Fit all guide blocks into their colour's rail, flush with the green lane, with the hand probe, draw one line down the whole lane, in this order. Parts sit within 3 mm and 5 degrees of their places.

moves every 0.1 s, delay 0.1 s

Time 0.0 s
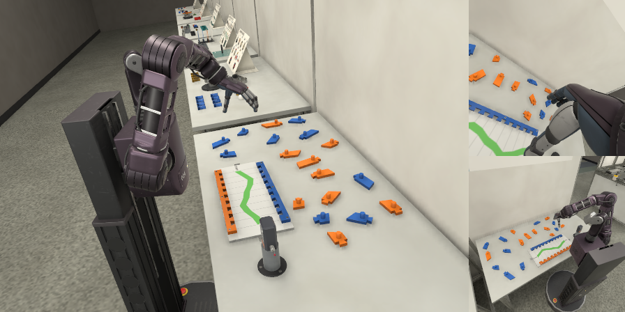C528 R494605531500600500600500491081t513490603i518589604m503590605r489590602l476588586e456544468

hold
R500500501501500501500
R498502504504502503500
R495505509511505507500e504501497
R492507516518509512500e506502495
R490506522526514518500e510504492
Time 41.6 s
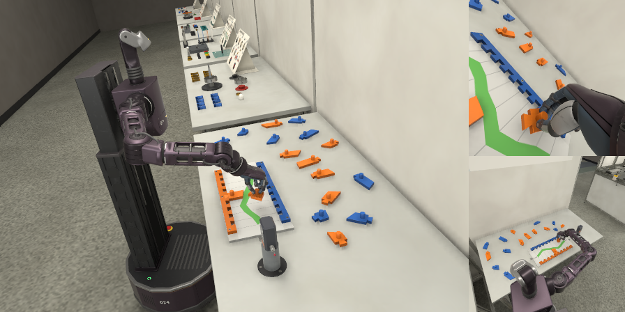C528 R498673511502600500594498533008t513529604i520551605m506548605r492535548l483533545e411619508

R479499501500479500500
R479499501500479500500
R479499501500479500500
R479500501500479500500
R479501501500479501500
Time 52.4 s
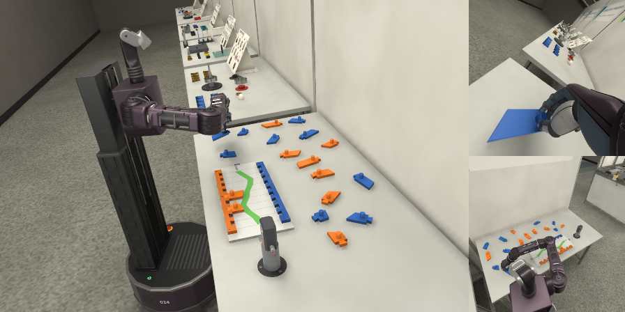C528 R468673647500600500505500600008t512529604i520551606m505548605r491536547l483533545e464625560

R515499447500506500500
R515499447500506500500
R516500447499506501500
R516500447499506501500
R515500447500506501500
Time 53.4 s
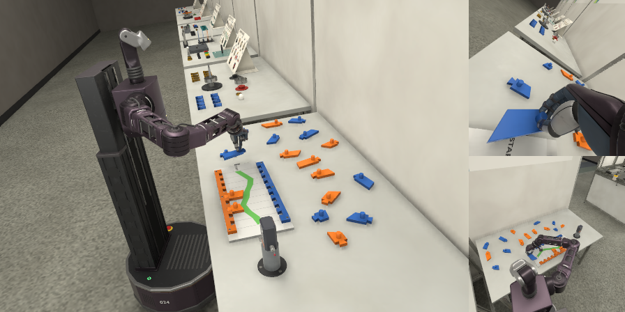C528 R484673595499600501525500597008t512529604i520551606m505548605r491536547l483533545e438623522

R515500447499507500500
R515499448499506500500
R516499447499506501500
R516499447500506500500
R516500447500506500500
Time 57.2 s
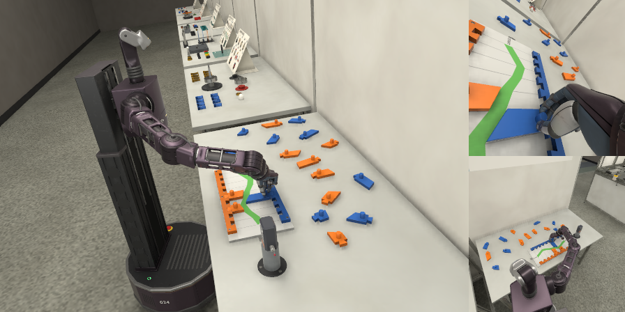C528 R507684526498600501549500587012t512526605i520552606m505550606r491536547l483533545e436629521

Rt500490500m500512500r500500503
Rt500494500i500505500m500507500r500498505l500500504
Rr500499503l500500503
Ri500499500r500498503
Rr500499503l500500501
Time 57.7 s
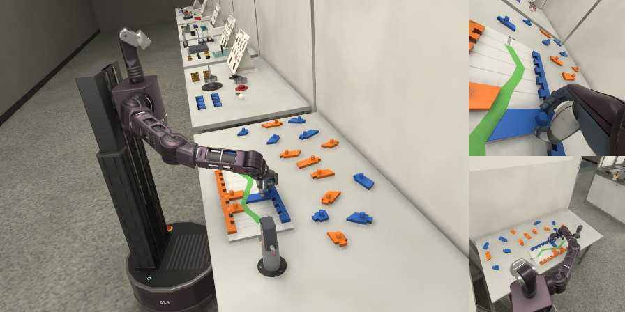C528 R507684526498600501549500587031t512518604i520562606m505561605r492535552l482532548e436629521

R500492503l500500501
R500479507r500500502l500500501
R503474520e496485494
R506480538
R509490552
R510496557
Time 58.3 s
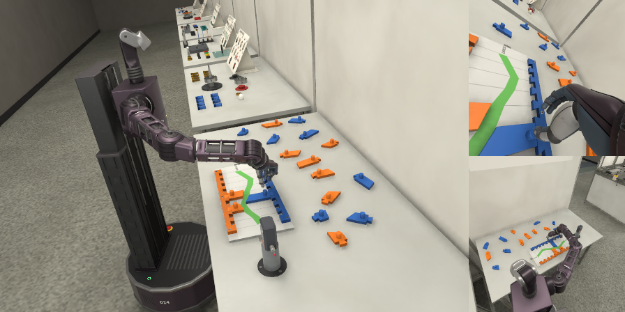C528 R508677534498600501549500587030t512518604i520561605m505561605r492534555l482532550e435625520

R510499558
R510499558500501499500e514498510
R510499557e517498513
R510499558e519497516
R510500558e521497519
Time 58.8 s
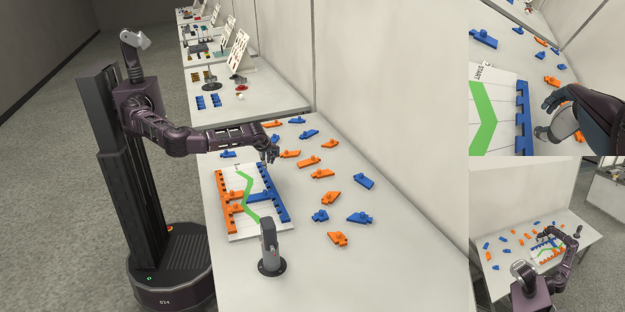C528 R513676562499600501550500586030t512518604i520561605m505561605r492534555l482532550e441624524

R510499557
R510499557
R510499557500501499500
R509499557
R509499557e522497533
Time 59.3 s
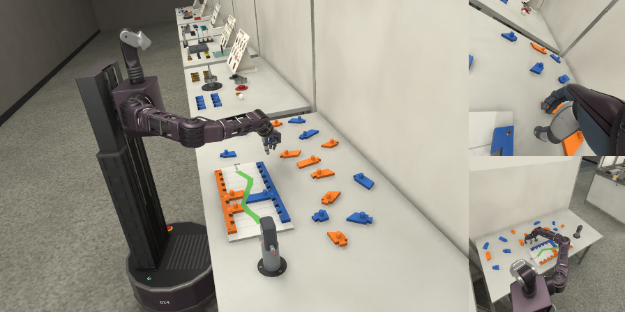C528 R518676591499600501551500586030t512518604i520561605m505561605r492534555l482532550e452623537

R510499557e522496537
R510500557e522497541
R510500558500501499500
R510499557
R510500556
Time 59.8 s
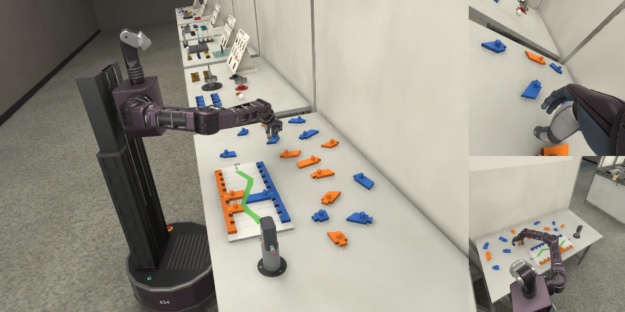C528 R522676617499600501551500586030t512518604i520561605m505561605r492534555l482532550e463622556

R509504555
R507509546499500499500
R505516530
R502516515
R500509505
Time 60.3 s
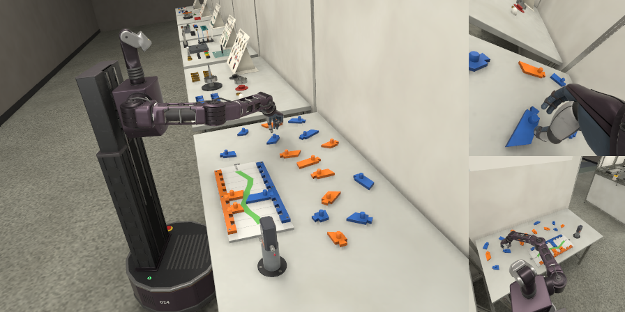C528 R527679644499600500552501586030t512518604i520561605m505561605r492534555l482532550e467626580

hold
hold
hold
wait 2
R500504500t500505500i500495500m500495500
R499509500e499503502
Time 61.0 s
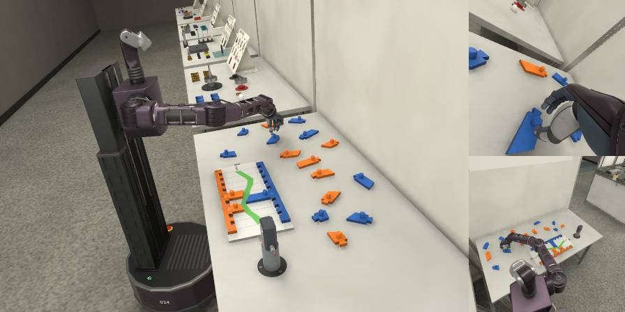C528 R527682645500600500552500586030t512518604i520561605m505561605r492534555l482532550e467627581

R499513501i500494500m500495500e498504503
R499512501t500504500i500494500m500495500
R499508501t500504500i500494500m500495500
Ri500494500m500495500
Rt500504500i500494500m500495500
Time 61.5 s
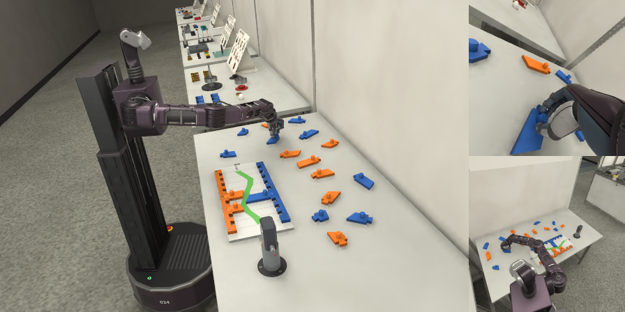C528 R527687645500600500552500586015t512525604i520552606m505553605r492534555l482532550e467629583

Rt500504500m500495500
Rt500499500i499499499
Rt501506498i499496498m500498498
Rt501512496i499494497m500496497r500500498l501501498
Ri499495499m500497498
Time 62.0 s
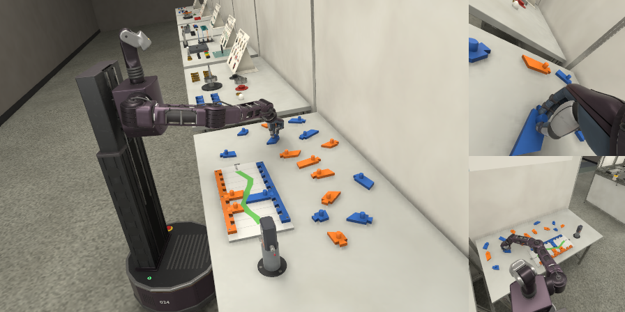C528 R527687645500600500552500586011t512525605i520548605m505548606r492534555l482532550e467629583

Rt501510497r500500497
R499497501i498495498m500496498l500500498
R499488501i499494498r500500498
R499477500r500500498l500500498
R499472500
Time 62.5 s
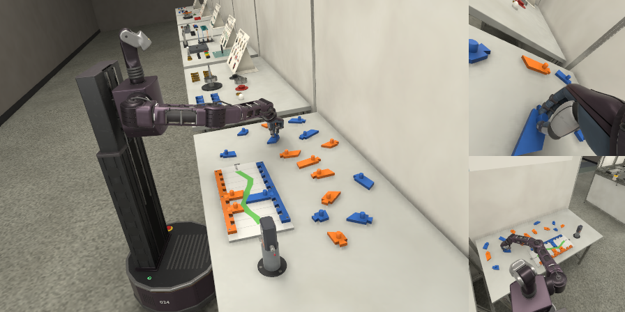C528 R527685645500600500552500586009t512527604i520548606m505549605r492534552l482533547e467628582

R499474501r500500498l500501498
R499484501
Rr500501498l500501498
hold
hold
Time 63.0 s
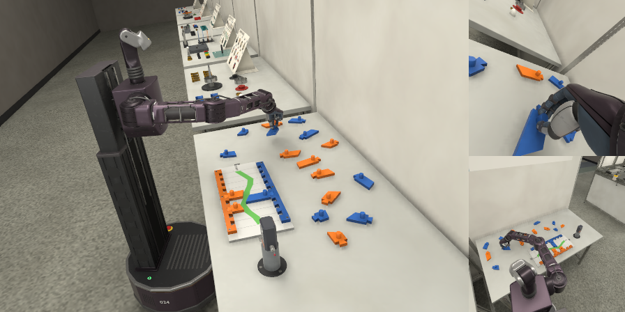C528 R527676645500600500552500586009t512527604i521547606m505549605r492534549l482535544e468623580

R499499501r500501499
Rl501499501
hold
hold
Rl501499501
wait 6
R495494490500505500500
R490489479501510500500
R485490466501514500500
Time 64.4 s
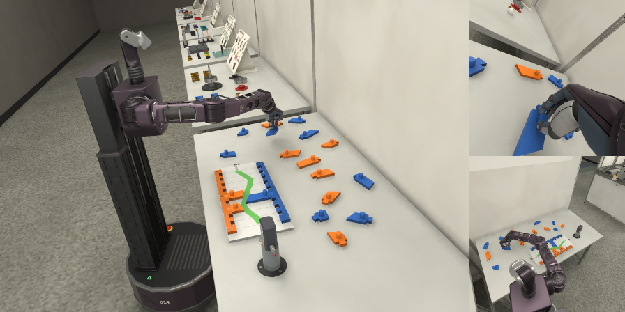C528 R526675642500600500555500583009t512527604i521547606m505549605r492535548l483533545e468622578

R482495460501517501500e491478453
R481499457500519501500e487477455
R480499458500519501500
R480500458501519501500
R481499457501519501500
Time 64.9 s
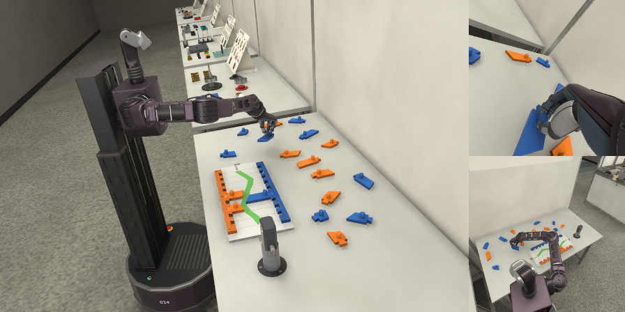C528 R518673622500600501578499563009t512527604i521547606m505549605r492535548l483533545e463612555

R481500456500519501500
R480500457500519501500
R480499458501519501500
R481499458501519501500e476497470
R481499457500519501500
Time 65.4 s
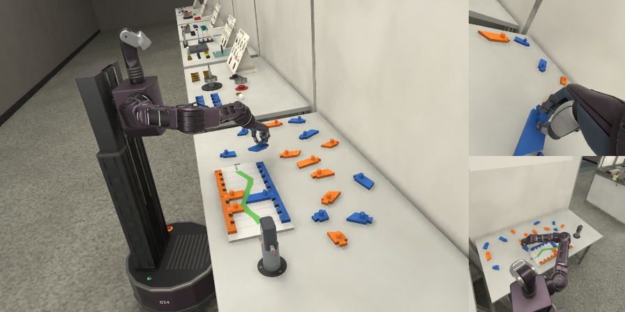C528 R508673599500600504594499533009t512527604i521547606m505549605r492535548l483533545e452611536

R481500458500519501500
R481502458500519501500
R482506461500517500500
R488513474500511500500
R494518488500506501500
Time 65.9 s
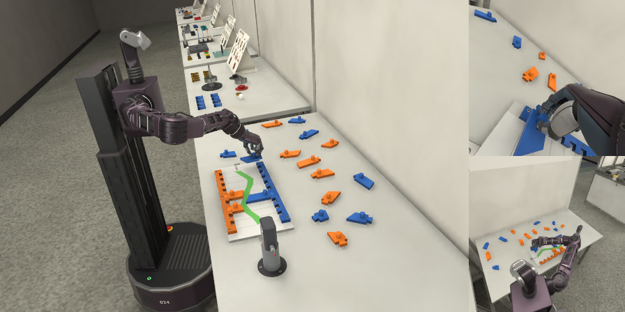C528 R500674578501600504600499502009t512527604i521547606m505549605r492535548l483533545e439612522

R498514497
hold
hold
hold
R499503501500500499500
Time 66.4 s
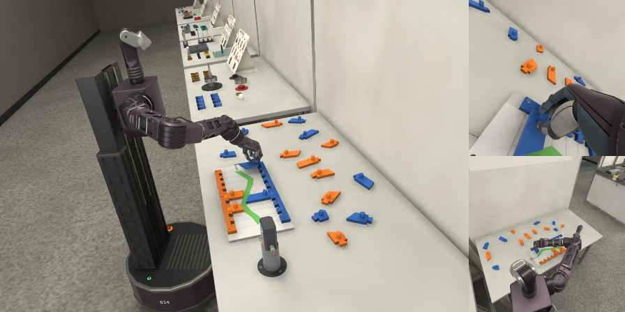C528 R499679576500600505600500499009t512527604i521547606m505549605r492535548l483533545e437615521

R499506501
R499507500500500499500
R499505500
R499505501
R500505501
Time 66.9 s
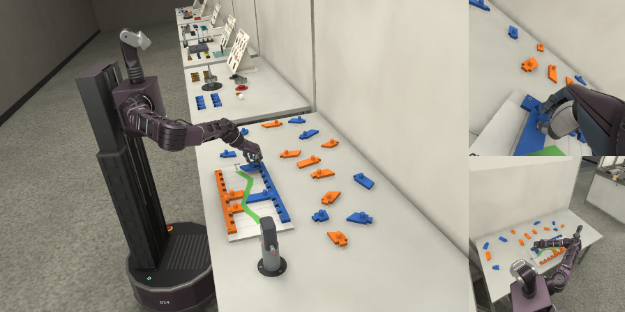C528 R499682575501600505600499499009t512527604i521547606m505549605r492535548l483533545e437617521

R500507501e501502501
R500508501e501500500
R500507501
Rl500499501
Rm500498500
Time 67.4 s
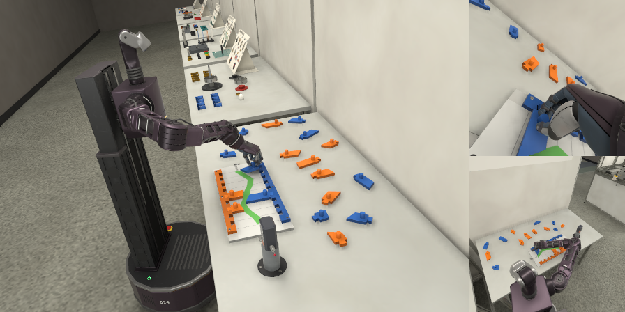C528 R499683576502600505600498499009t512525604i520546605m505548604r492535548l483533545e438618521

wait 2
R499499500
R499493500
R500486501
R500482501
R499486501
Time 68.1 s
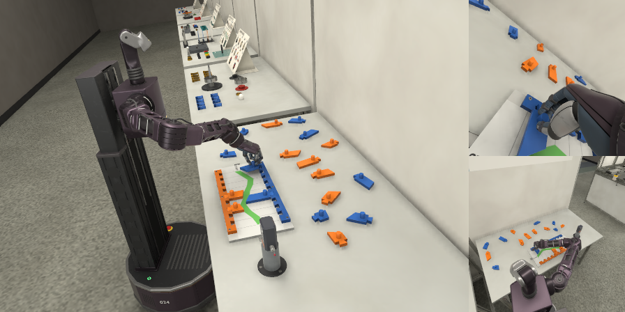C528 R499682575501600505600499499009t512526604i521547606m505549605r492535548l482532545e437616521

hold
hold
hold
R500503501503502502500
R500506501506504503500
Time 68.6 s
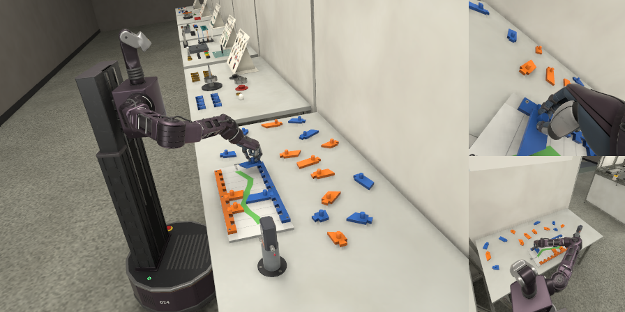C528 R499677575501600505600499499009t512526604i521547606m505549605r492535548l482532545e437615520

R500507501507505504500
R500506501505505503500
R500503501503503502500
hold
hold
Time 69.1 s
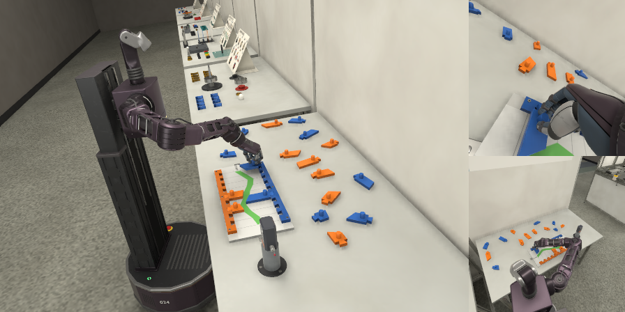C528 R499680576496599514600505492009t512526604i521547606m505549605r492535548l482532545e437616520

R499501500
R499502500
R499503501
R500503501
R499503501
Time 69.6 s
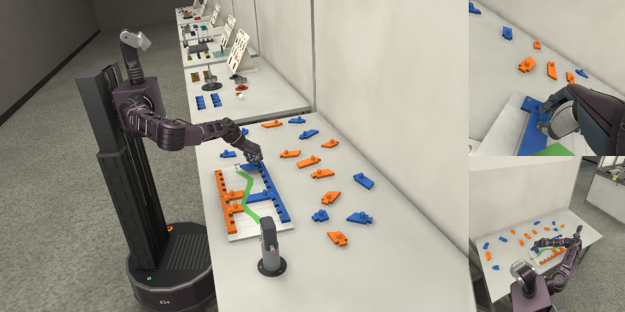C528 R499681575496599514600505492009t512526604i521547606m505549605r492535548l482532545e436617520

R499502501
hold
R499500500
R500500500
hold
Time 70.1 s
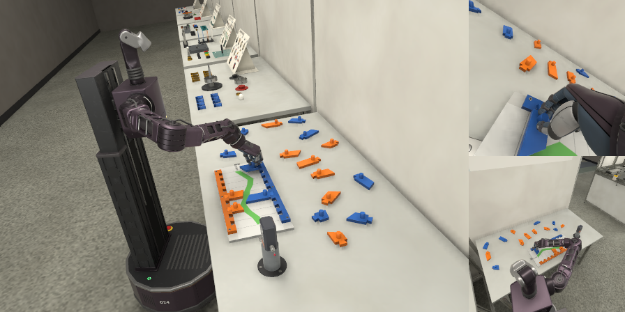C528 R499682575496599514600505492009t512526604i521547606m505549605r492535548l482532545e436617520

R501500502
R500500502
R499501502
R498501501
R499502500
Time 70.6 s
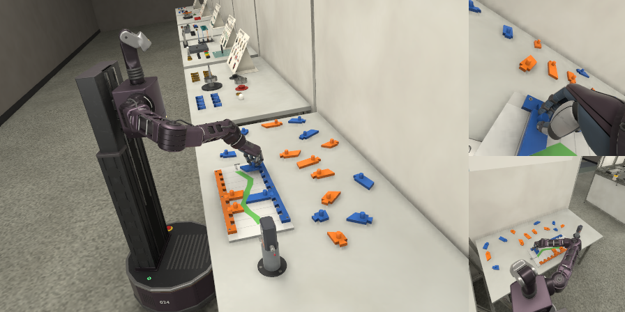C528 R499683576496599514600505493009t511527604i521547606m505549605r492535548l482532545e437618521

R500503500
R500504501
R499504501
R499503501
hold
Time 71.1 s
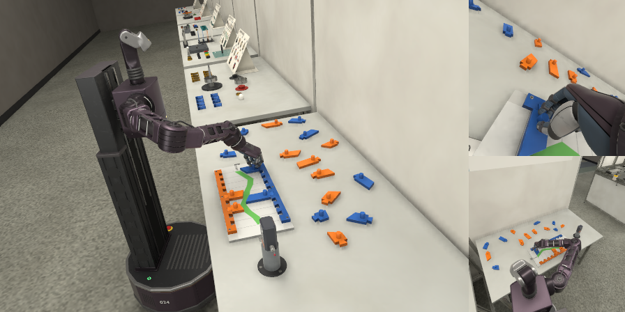C528 R499685576496599514600505493009t511527604i521547606m505549605r492535548l482532545e437619521

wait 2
Rt501505499i499497499m500498499
Rt500499500i500499500m500499500
Rt500498500i500502500m500502500
Rt500496500i500504500m500504500
Rt501491500i500515499m500511500r500500501l500500501
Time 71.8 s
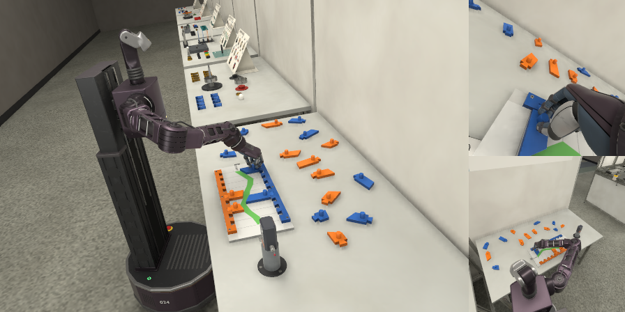C528 R499685576496599514600505492011t511525604i521548606m505550605r492535548l482532545e437619521

Rt501492500i499513499m500510500r500500503
Rt501497500i499508500r500499503l500501503
Rm500502500r500497503
Rr500498503l500500502
hold
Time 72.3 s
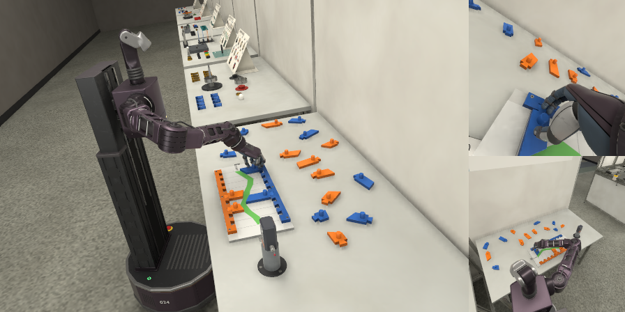C528 R499685575496599514600505492031t512518604i520561606m505561605r492534551l482533548e437619521

R499492503l500500501
R499478507499499500500r500500501e502486500
R499473520499494500500r500500501
R498479539498488500500l500500501
R496490553498483500500r500501501
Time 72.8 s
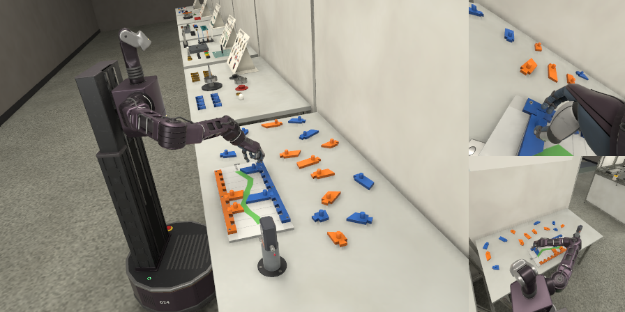C528 R499678579496599513600505495030t512518604i520561606m505561605r492533554l482532549e438615521

R496495558498482499500e529494527
R496499558498481499500
R496499558498481498500r500500501
R496499559498481498500
R495500559499481498500e526498539
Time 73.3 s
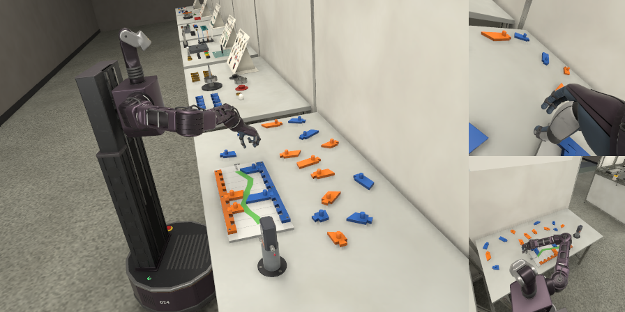C528 R497676606494600508596504526030t512518604i520561606m505561605r492534555l482532550e452613536

R495500559499481498500
R496499558499482498500
R495500558499481498500
R495499558499481498500
R495499559499481498500e513498547
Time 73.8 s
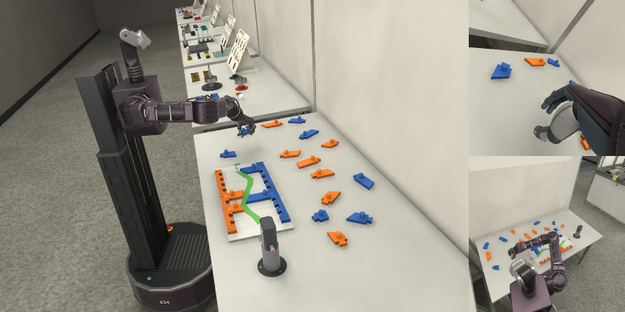C528 R494676633495600503585502553030t512518604i520561606m505561605r492533555l482532550e463613557

R496499559499482497500e511498549
R495501558499482497500e507500548
R495503557500482497500e505512546
R496511547500485498500e501526536
R498515530500490498500e499531523
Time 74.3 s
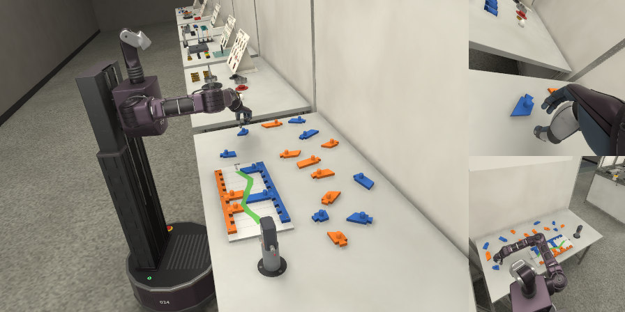C528 R492677664499600500560501580030t512518604i520561606m505561605r492533555l482532550e468614581

R499516514500495499500e498526510
R499509505
hold
hold
hold
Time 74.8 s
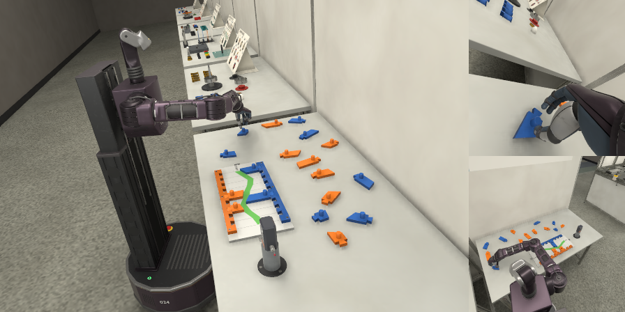C528 R491682673500600500552500585030t512518604i520561606m505561605r492533555l482532550e467623588

hold
hold
R499500499
hold
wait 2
R500505500t500504500i500494500m500495500
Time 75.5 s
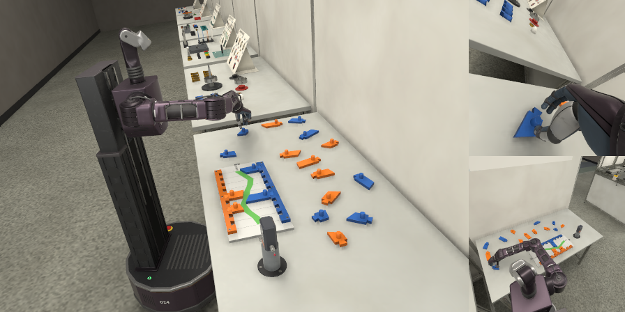C528 R491682673500600500552500585030t512518604i520561606m505561605r492533555l482532550e467624588

R500510501e498513499
R500513501t500504500i500493499m500495500e498517501
R500511501t500504500i500493499m500495500e497516499
R499507500m500495500
Rt500503500i500496500m500495500
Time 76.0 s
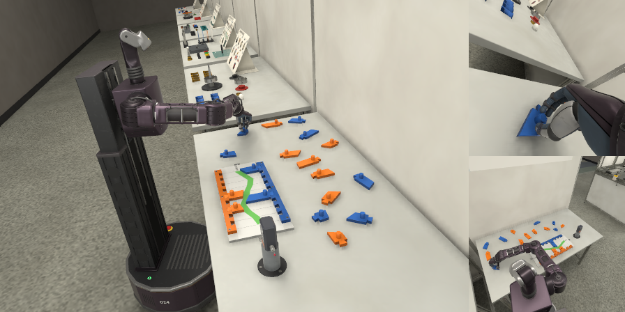C528 R491687673500600500552500585016t513524604i520552605m505554605r492533555l482532550e467629588

Rt500504500i500496500m500495500
Rt500504500i500496500m500495500
Rt500499500i500501500m500495500
Rt500504499i499499499m500498499
Rt501510498i499496499m500497498r500501498l501501499
Rt501512497i499495499r500500497l501500498
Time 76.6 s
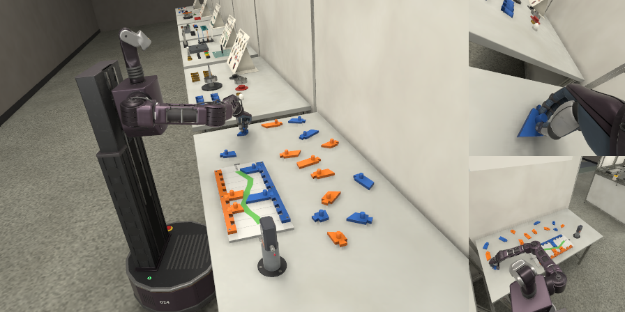C528 R491687673500600500552500585011t512524605i520549605m505548606r492533555l482532550e466630588

Rt501510497m500496498l501500498
R499498501t501510497i499494498m500495498r500500498l500500498
R499489501r500500498l500500498e500500498
R499478501r500500498l500500498e500499495
R499473500e500500496
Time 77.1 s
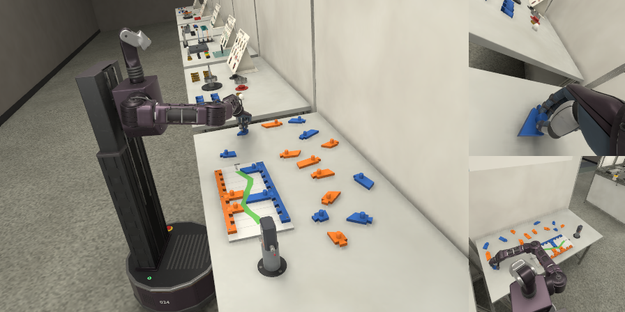C528 R491685673500600500552500585009t513527604i520549605m506548606r492534552l482533547e466630588

R500474500500500500500r499500498l501501498e500500497
R499484500e500501499
Rr500500498l500500498
hold
hold
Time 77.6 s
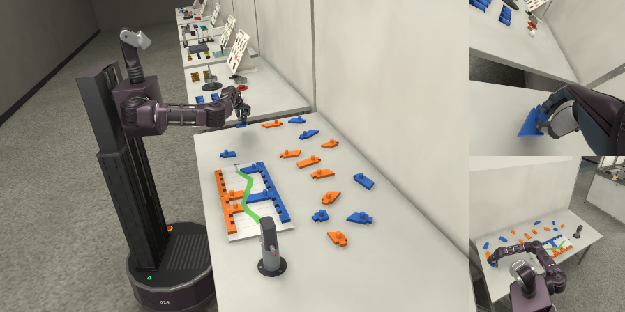C528 R491676673500600500552500585009t513527604i521549605m506548606r492533549l482533544e466630586

Rr500501499l501499501
hold
hold
Rl501500501
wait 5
R501494486500503500500
R502489470500507500500
R503490454500511500500
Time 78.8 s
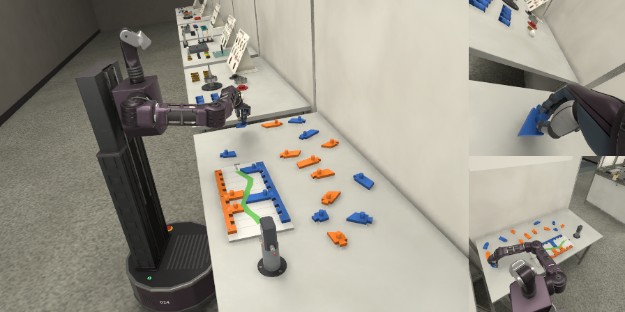C528 R491676672500600500553500585009t513527604i521549605m506548606r492534548l483532545e467630585

R503495445500514500500
R503499441500515500500e491498449
R503500440500515500500e487498449
R504500440500515500500e484498451
R504499440500515500500
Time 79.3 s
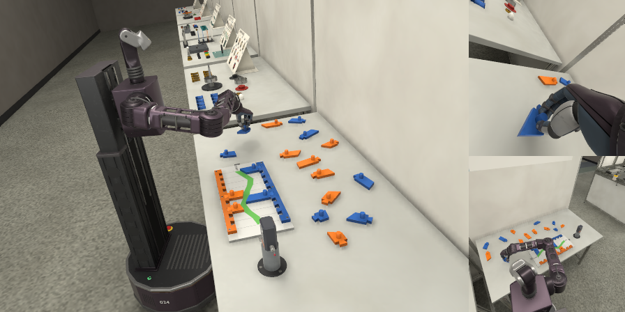C528 R494673644501600501571499570009t513527604i521549605m506548606r492534548l483532545e464629561

R503500440500515500500
R503500440500515500500
R503500440499515501500
R504499441499515500500e472495463
R504499442500515500500e470494465
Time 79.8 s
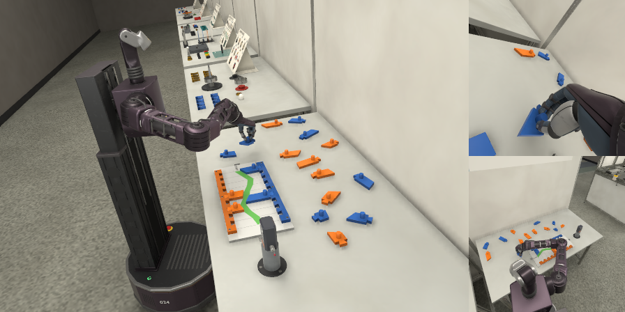C528 R496673613501600501587499549009t513527604i521549605m506548606r492534548l483532545e452629537

R504500441500515500500e469494468
R503500441499515500500e469496472
R504500441499515500500e469496475
R504501442500515500500e470495478
R503504446500514500500
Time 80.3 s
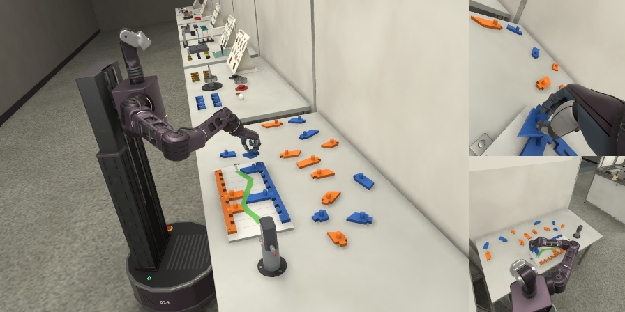C528 R499673583501600501597499524009t513527604i521549605m506548606r492534548l483532545e436626521

R502512461499510500500
R501518480499505500500
R500514494
hold
hold
